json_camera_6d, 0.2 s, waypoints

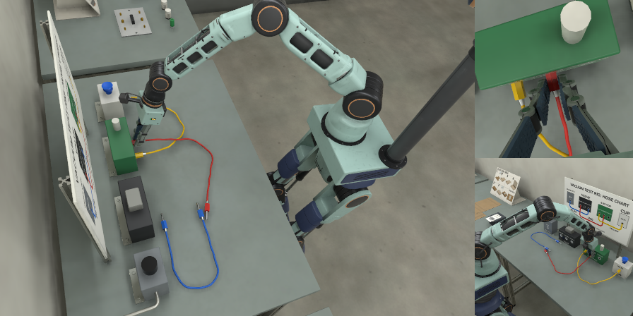R -339 -66 1200, -42 60 68, -34 -80 50, 16. Camera 1061, 13 -55 -82
{"arm": {"position": [-0.339, -0.066, 1.200], "rotation": [-0.839, 0.022, -0.544, -0.342, -0.798, 0.496], "gripper": 0.016}}

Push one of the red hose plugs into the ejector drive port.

{"arm": {"position": [-0.352, -0.062, 1.195], "rotation": [-0.822, 0.000, -0.570, -0.342, -0.800, 0.493], "gripper": 0.000}}
